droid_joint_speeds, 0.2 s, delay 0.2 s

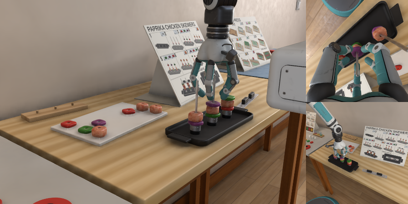R joints 23 25 127 0 28 -19, 439 -156 101, 0 0 -100, 100 -7 0, 45, tips 0 -30 147, 29 -9 147, 18 25 146, -18 24 147, -29 -9 147. Torso joints 780. Base. Camera 17 628 334, 61 -74 -29, -77 -63 0

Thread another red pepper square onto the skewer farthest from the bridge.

[-0.21, -0.21, -0.17, -0.01, 0.39, 0.21, 0.71, 0.000, 0.000, 0.000, 0.000, 0.000, 0.000, 0.000, 0.000, 0.000, 0.000, 0.000, 0.000, 0.000, 0.000, 0.000, -0.001, 0.000, 0.000, 0.00]
